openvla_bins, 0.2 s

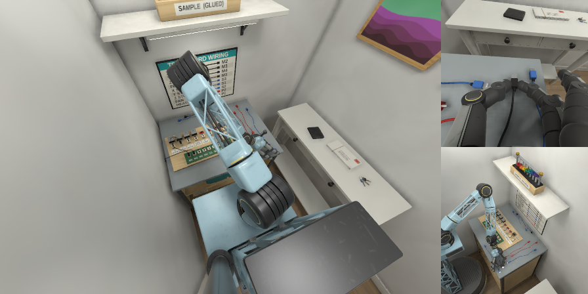R 330 -15 1048, 75 14 65, 33 77 -55, 9, tips 0 -17 176, 30 94 176, 0 15 178, -30 95 176. Base. Camera 900, 0 -54 -84

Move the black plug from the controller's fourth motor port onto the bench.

128 128 129 124 129 127 0 128 125 129 128 128 128 128 133 131 128 128 128 128 128 128
